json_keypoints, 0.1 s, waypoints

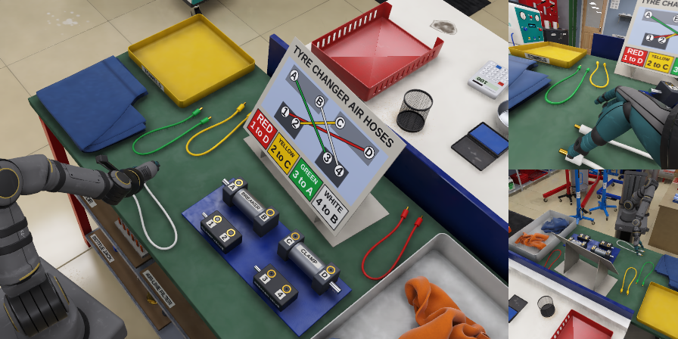R 501 146 42, 22 53 -82, 92 -39 0, 57, tips 13 -8 104, 13 88 104, 5 36 63. Base. Camera -124 -611 1315, 51 33 -80, 58 -81 4
{"arm": {"points": [474.9, 83.3, 140.7, 465.4, 161.4, 42.1, 536.8, 131.4, 41.9], "thumb": [13.0, -8.0, 103.9], "index": [13.0, 87.9, 104.1], "middle": [5.0, 36.3, 62.7]}, "base": [0.0, 0.0, 0.000]}

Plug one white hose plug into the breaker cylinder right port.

{"arm": {"points": [478.2, 83.1, 137.2, 476.4, 156.5, 38.6, 527.1, 137.7, 38.5], "thumb": [13.1, 8.4, 91.9], "index": [12.9, 71.2, 93.4], "middle": [4.9, 36.2, 62.4]}}
